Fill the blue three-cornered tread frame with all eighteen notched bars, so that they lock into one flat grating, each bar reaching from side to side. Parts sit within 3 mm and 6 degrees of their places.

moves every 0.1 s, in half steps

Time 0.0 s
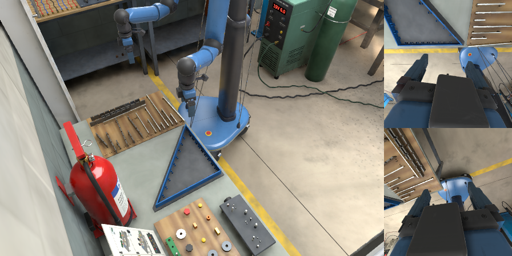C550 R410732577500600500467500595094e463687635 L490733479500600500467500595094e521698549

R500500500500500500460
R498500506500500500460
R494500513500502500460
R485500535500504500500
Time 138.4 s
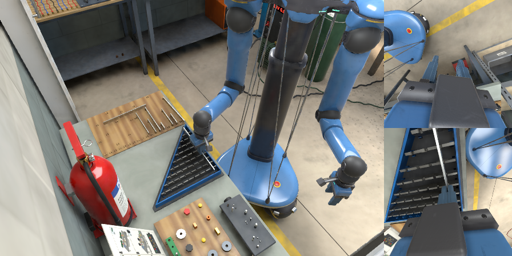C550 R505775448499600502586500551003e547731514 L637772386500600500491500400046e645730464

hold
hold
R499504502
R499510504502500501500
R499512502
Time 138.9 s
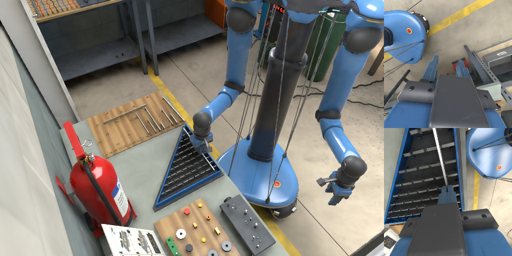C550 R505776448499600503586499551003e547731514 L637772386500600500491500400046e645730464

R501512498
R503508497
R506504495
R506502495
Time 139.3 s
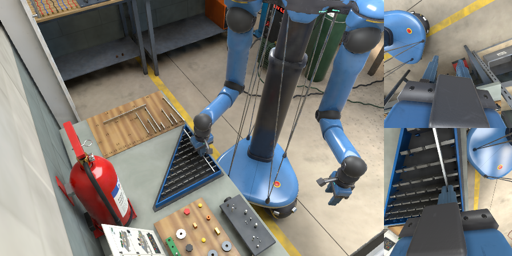C550 R506779447499600503586500551003e547731514 L637772386500600500491500400046e645730464

R502504499496498499500
R499506502
R499508502
R499508502501500498500
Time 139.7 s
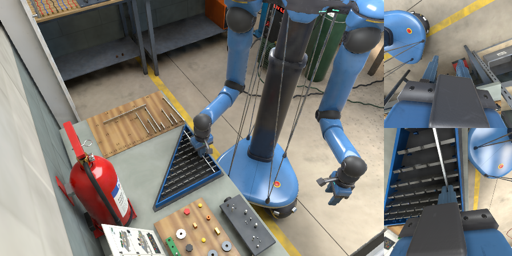C550 R506780447499600501586500551003e547731515 L637772386500600500491500400046e645730464

R499506502
hold
R499500502
hold
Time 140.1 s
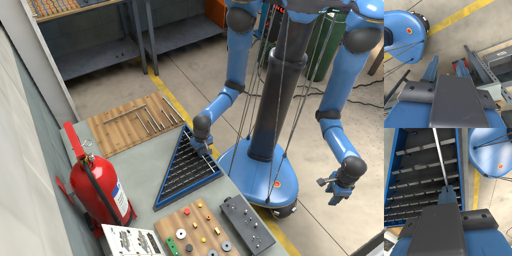C550 R506781447500600501586499551003e547731515 L637772386500600500491500400046e645730464

hold
R499500502500500500515
R499500502500500500510
hold
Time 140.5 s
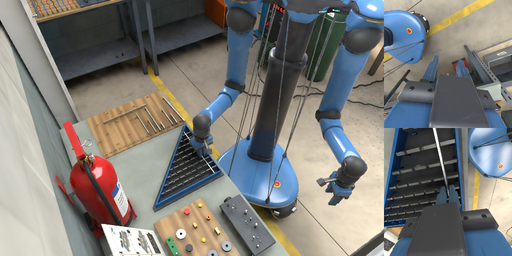C550 R505781448500600501586500551017e547731515 L637772386500600500491500400046e645730464

R500500500
hold
hold
hold
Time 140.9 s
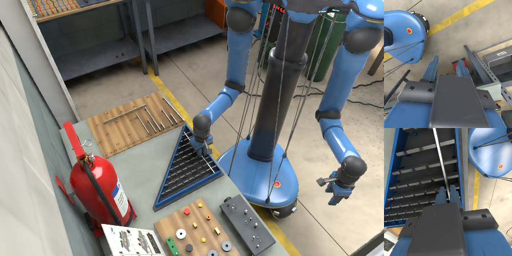C550 R505781448500600501586500551013e547731515 L637772386500600500491500400046e645730464

hold
R500494500
R498484501500498500500
R486472511500494500500
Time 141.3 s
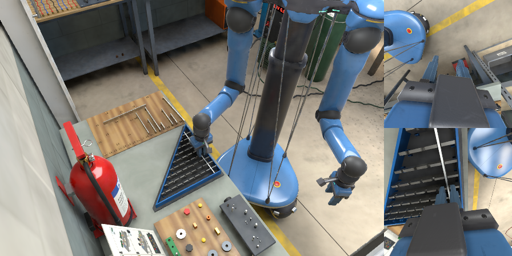C550 R505778448500600501585499552013e547731515 L637772386500600500491500400046e645730464

R470466522500486500500
R444474542500474500500
R418488559500464500500
R404496570500458500500
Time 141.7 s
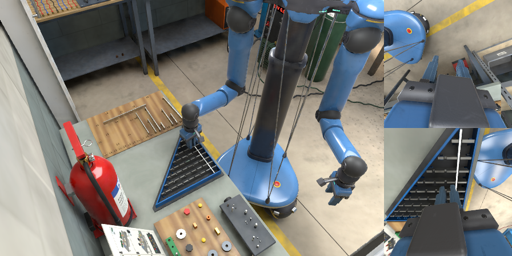C550 R491774458500600500572500569013e548731513 L638772386500600500491500400046e645730464

R398500576500454500500
R396502577502452501500
R396502576501452502500
R396500576501452502500
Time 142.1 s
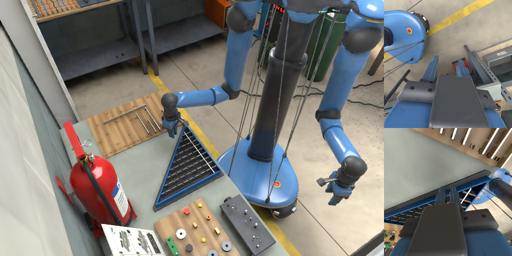C550 R468774475500600500543500590013e541731508 L637772386500600500491500400046e645730464

R396498577502452501500
R396498577502452501500
R394500575499452502500
R394500577499452502500
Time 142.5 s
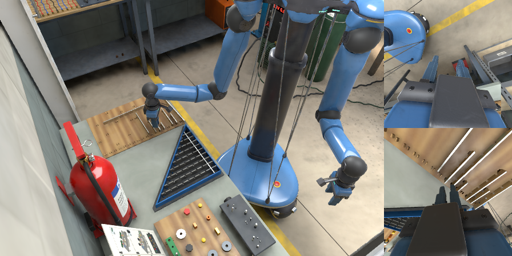C550 R445774492500600499508501600013e525729505 L637772386500600500491500400046e645730464

R394498577502454501500
R394498577502454501500
R394498577501452502500
R396498577501452502500
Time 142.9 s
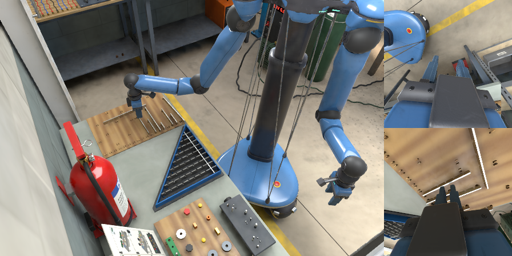C550 R422774509500600499472501596013e504722508 L637772386500600500491500400046e645730464

R399498574502454501500
R412504564502460501500
R433512549501470502500
R462520528501482502500
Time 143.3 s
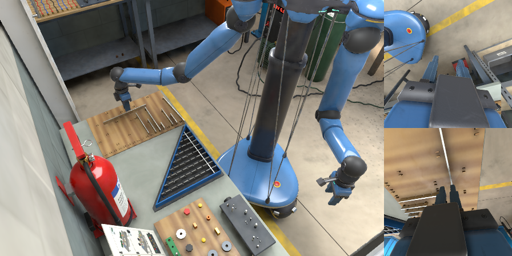C550 R405776522500600500448500585013e485709514 L637772386500600500491500400046e645730464

R484522512
R496518501500498500500
R498510499
R498504499
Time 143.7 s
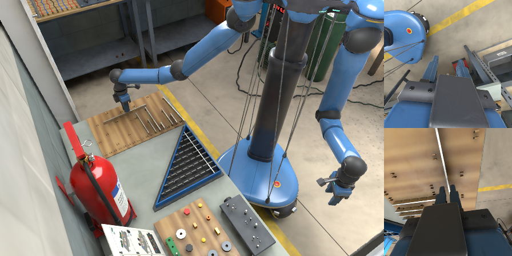C550 R404779522501600500446500584013e482706515 L637772386500600500491500400046e645730464

hold
hold
hold
R500504500
R500510500
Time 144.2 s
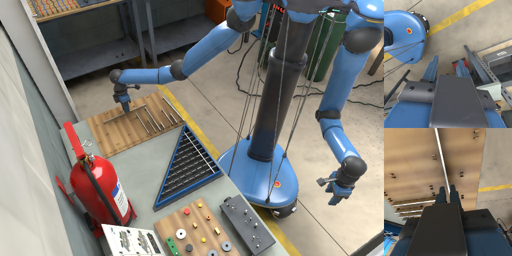C550 R404780522501600500446500584013e482706515 L637772386500600500491500400046e645730464

R500518500
R502524501
R500520500
R499510502
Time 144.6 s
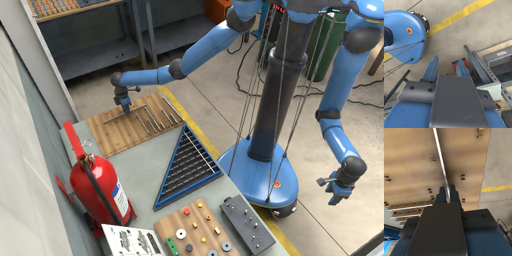C550 R404784522501600500446500584013e481705515 L637772386500600500491500400046e645730464

hold
R500500500
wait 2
R500498500499500502487
hold
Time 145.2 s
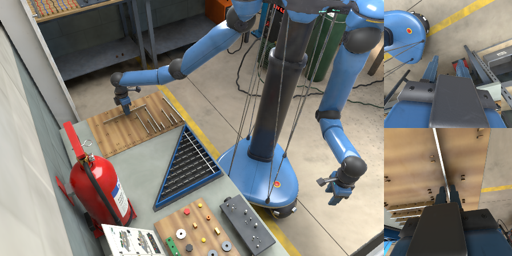C550 R404785522500600500446500584013e481705515 L637772386500600500491500400046e645730464

hold
hold
hold
hold
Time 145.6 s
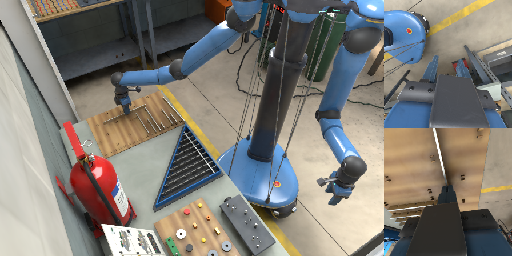C550 R404784522500600500446500584003e481705515 L637772386500600500491500400046e645730464

hold
R500492500
R500482500
R500466500
R500456500
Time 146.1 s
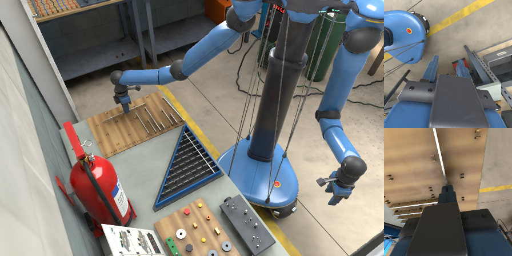C550 R404781522500600500446500584003e482707515 L637772386500600500491500400046e645730464

R499460502
R500472500
R500486500
hold
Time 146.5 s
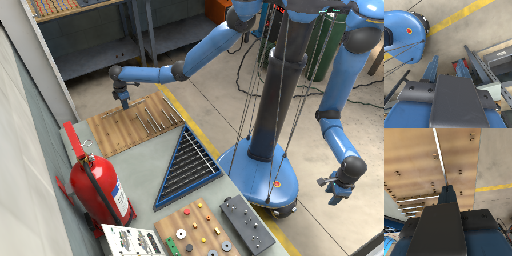C550 R404775522500600500446500584003e483707515 L637772386500600500491500400046e645730464

hold
R506492495500496500500
R519488487500492500500
R541486468500482500500
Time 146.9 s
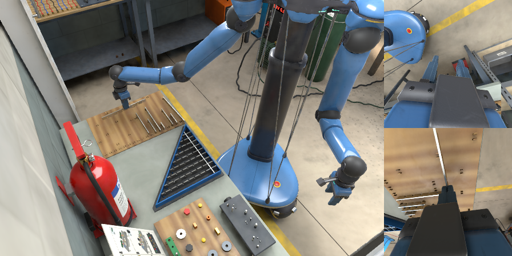C550 R406774521500600500444500583003e485709514 L637772386500600500491500400046e645730464

R562486452500470500500
R583492437502462499500
R595498426502456499500
R599500421501452498500
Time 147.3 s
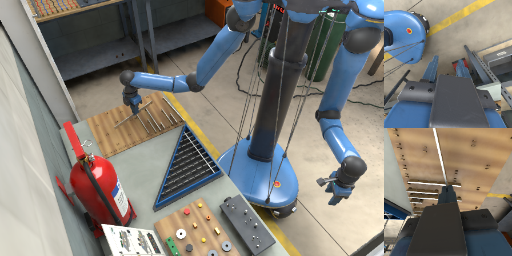C550 R422772508500600501423499564003e502721508 L637772386500600500491500400046e645730464

R601500421499452498500
R598500423501452498500
R596498422501452498500
R599500421501452498500
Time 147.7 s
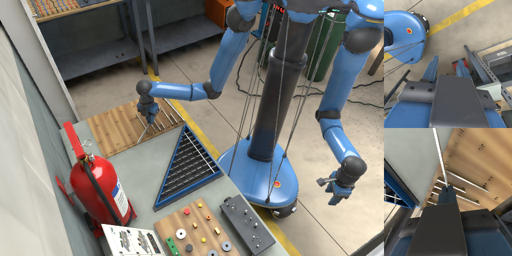C550 R444771491500600502405499532003e521728505 L637772386500600500491500400046e645730464

R600502423501454498500
R600502423501454498500
R598500423501452498500
R599500421498452499500
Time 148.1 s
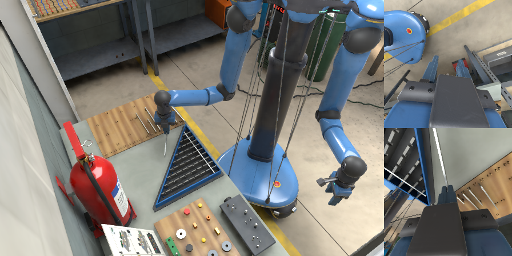C550 R463772476500600503400500502003e537730506 L637772386500600500491500400046e645730464

R597500420498452499500
R597500420501452498500
R594502424501454498500
R580504436498462499500
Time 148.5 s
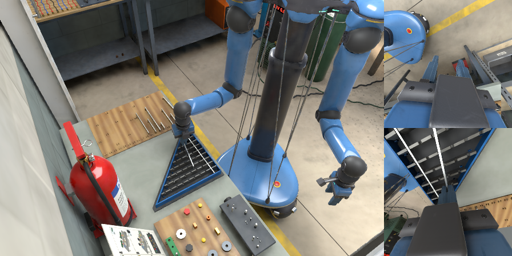C550 R484772459498600504406500466003e544731509 L637772386500600500491500400046e645730464

R560506451498472499500
R534508470499484498500
R512510487501492498500
R504508495
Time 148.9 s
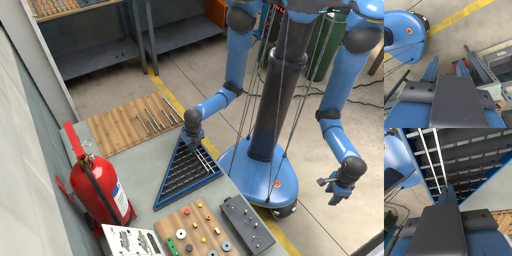C550 R496773450498600503414500449003e545731510 L637772386500600500491500400046e645730464

R501506498
hold
hold
hold
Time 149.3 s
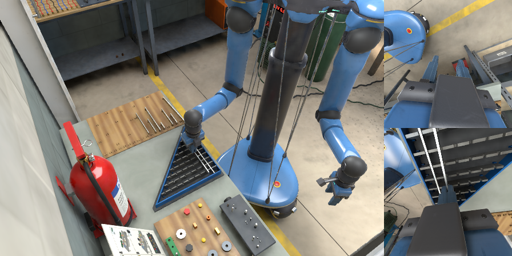C550 R496774450498600503414500449003e545731510 L637772386500600500491500400046e645730464

R501504498
R501510496498502499500
R501512496
R502510499500500500500
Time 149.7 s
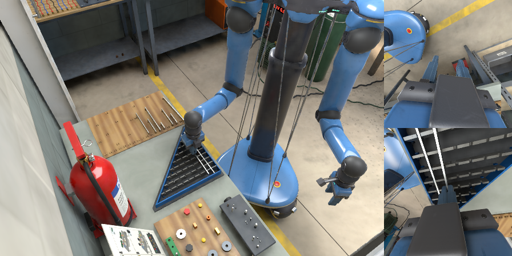C550 R496777449499600502414500449003e545731510 L637772386500600500491500400046e645730464

R503506497
R504504495
R503504497498500499500
R501506496496500499500
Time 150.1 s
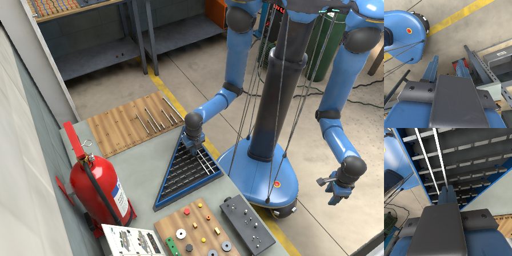C550 R496778449499600502414500449003e545731510 L637772386500600500491500400046e645730464

R501508498496500499500
R500510500496500499500
R500512500
R500510500
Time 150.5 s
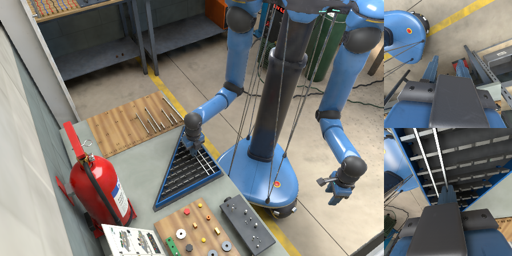C550 R496780449499600500414499449003e545731511 L637772386500600500491500400046e645730464

hold
hold
R500500500
hold
R500500500499500498515
